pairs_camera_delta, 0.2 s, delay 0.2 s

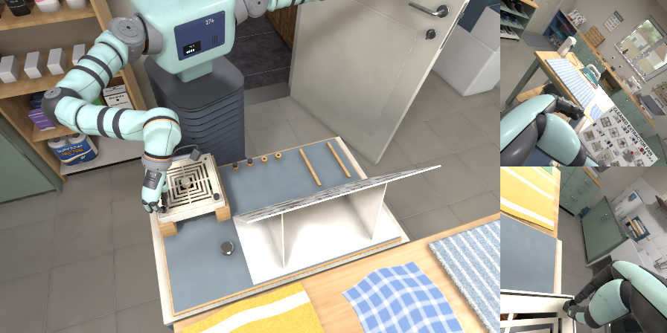R -217 97 724, -3 56 83, -36 77 -53, 1, tips 13 28 104, 13 47 106, 5 36 62. L 379 -511 816, -59 70 -39, -76 -65 -1, 81, tips 13 10 103, 18 -89 104, 3 -89 105. Base. Camera 1630, -1 -60 -80

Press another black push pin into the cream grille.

R: position x=+0 y=+4 z=+5 grip=-1 thumb thumb_x=+0 thumb_y=+7 thumb_z=+0 index index_x=+1 index_y=-5 index_z=-1 middle middle_x=+0 middle_y=+1 middle_z=+0 | L: position x=+0 y=+0 z=+0 | base forward=+0 left=+0 turn_left=+0.0
